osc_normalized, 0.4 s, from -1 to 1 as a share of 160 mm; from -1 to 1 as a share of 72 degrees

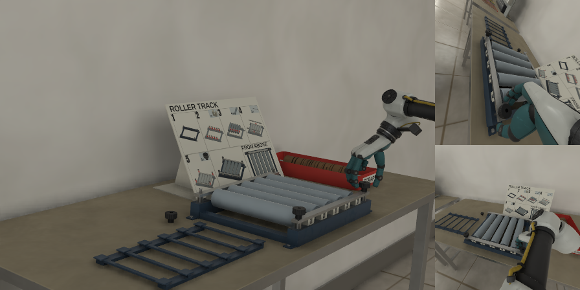R 415 -597 91, 0 0 -100, 79 62 0, 47, tips 15 16 124, 24 78 125, 6 77 125, -10 40 66, -21 39 60. Base. Camera 90 1221 532, 39 -90 -19, -91 -40 5

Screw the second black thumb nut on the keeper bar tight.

[0.006, 0.007, -0.002, 0.004, -0.004, 0.104, 0.02, 0.000, 0.000, 0.000, 0.000, 0.000, 0.000, 0.000, 0.000, 0.000, 0.000, 0.000, 0.000, 0.000, 0.000, 0.000, 0.000, 0.000, 0.000]
